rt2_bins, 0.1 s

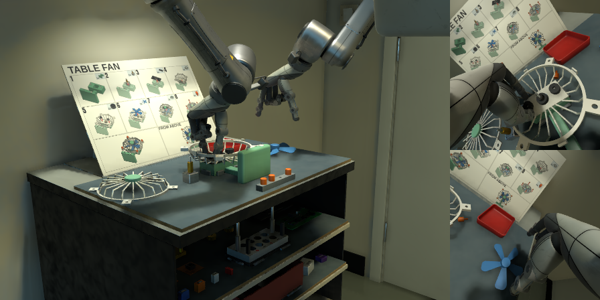R 663 -261 113, 0 0 -100, 99 13 0, 74, tips 9 -10 133, 17 112 134, 6 47 80, -11 43 71. L 625 3 65, 1 1 -100, -100 -8 -1, 13, tips 15 -29 134, 17 -70 135, 7 -48 70, -11 -45 60. Camera -245 675 346, 75 -62 -25, -64 -77 -2

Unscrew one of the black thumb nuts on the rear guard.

0 128 128 128 128 128 128 74 128 128 128 128 128 128 128 128 128 128 128 128 128 127 127 128 128 83 220 128 128 128 128 128 128 128 128 128 128 128 128
